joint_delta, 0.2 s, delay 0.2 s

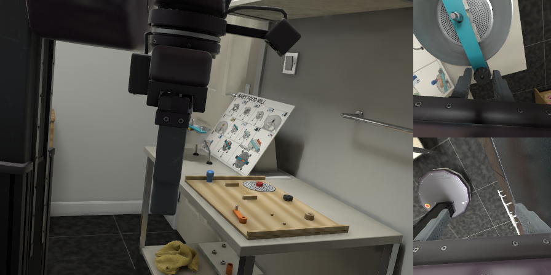R joints 30 129 -57 144 -52 5 117, 212 -402 250, 0 0 -100, 0 -100 0, 110. L joints 56 92 -94 48 -61 25 141, 209 764 148, 0 0 -100, -100 4 0, 34. Torso joints 829. Base. Camera 222 -759 360, 6 98 -18, 99 -3 13

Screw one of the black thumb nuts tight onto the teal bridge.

L500500501502499498502487 B500500500
